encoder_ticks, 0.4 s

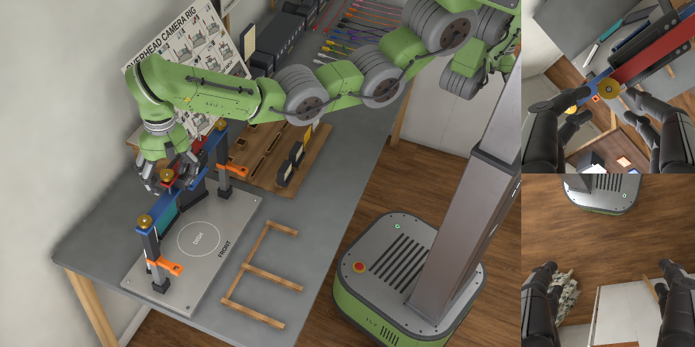R joints 88 -47 31 119 133 130 34, 84 -368 70, 0 0 -100, 98 17 0, 126, tips 18 -74 147, 18 74 147, -18 74 147, -18 -74 147. L joints 65 51 27 41 105 165 109, 332 733 329, 0 0 -100, -35 -94 0, 44, tips 18 30 147, 18 -30 147, -18 -30 147, -18 30 147. Torso joints 733. Base. Camera -298 1138 1133, 46 -50 -73, -73 -68 0
3055,1516,2402,3403,3557,3529,2439,126,18,-74,147,18,74,147,-18,74,147,-18,-74,147,2786,2633,2352,2509,3237,3927,3290,44,18,30,147,18,-30,147,-18,-30,147,-18,30,147,733,0,0,2048

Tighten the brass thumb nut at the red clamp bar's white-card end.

3055,1515,2402,3404,3557,3529,2438,126,18,-74,147,18,74,147,-18,74,147,-18,-74,147,2777,2555,2488,2450,3237,3932,3790,44,18,31,147,18,-31,146,-18,-30,147,-18,29,146,733,0,0,2048
